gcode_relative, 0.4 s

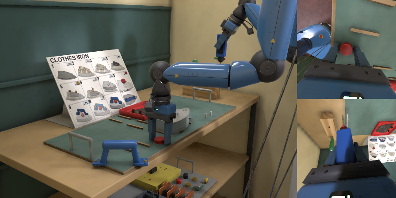R 463 -280 289, 50 8 -86, -17 99 0, 46. L 394 321 26, 0 0 -100, 100 0 0, 52. Base. Camera -165 1154 427, 57 -78 -26, -81 -59 1

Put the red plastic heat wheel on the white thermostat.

T1 G91 G1 X0.0 Y0.0 Z0.0 A0.0 B0.0 C0.0 S36.1
T2 G91 G1 X-0.4 Y0.3 Z1.1 A0.0 B0.0 C0.0 S1.5
